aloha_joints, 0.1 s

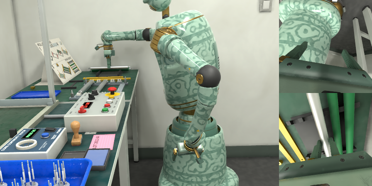R joints 103 53 -86 72 122 -109 43, 621 -409 817, 0 0 -100, 18 -98 0, 24. L joints -49 43 -19 96 141 -21 30, 28 258 485, 23 -59 -78, 93 37 -1, 110. Torso joints 166. Base. Camera -80 1602 1165, 23 -94 -25, -97 -22 -4
[-0.848, 0.758, -0.325, 1.679, 2.462, -0.371, 0.528, 1.00, 1.797, 0.924, -1.500, 1.250, 2.134, -1.899, 0.751, 0.22, 0.166, 0.000, 0.000, 0.000]

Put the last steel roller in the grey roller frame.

[-0.847, 0.757, -0.325, 1.677, 2.462, -0.372, 0.529, 1.00, 1.860, 0.928, -1.500, 1.272, 2.200, -1.986, 0.797, 0.14, 0.167, 0.000, 0.000, 0.000]
